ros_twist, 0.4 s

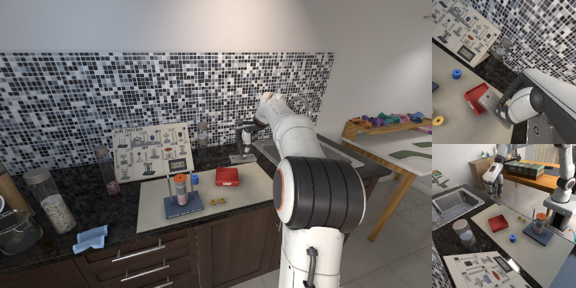R 709 -156 194, -1 0 -100, 99 11 -1, 0, tips 24 53 176, 23 81 178, 9 64 89, -14 61 80, -31 60 72. Camera 31 135 618, 86 -20 -46, -23 -97 0

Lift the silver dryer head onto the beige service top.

twist: {linear: {x: 0.044, y: -0.143, z: -0.062}, angular: {x: 0.00, y: 0.00, z: 0.00}}
gripper: {position: 0.000}
thumb: {thumb_x: -0.003, thumb_y: -0.001, thumb_z: 0.000}
index: {index_x: 0.000, index_y: 0.000, index_z: 0.000}
middle: {middle_x: 0.000, middle_y: 0.000, middle_z: 0.000}
ring: {ring_x: 0.000, ring_y: 0.000, ring_z: 0.000}
little: {little_x: 0.000, little_y: 0.000, little_z: 0.000}
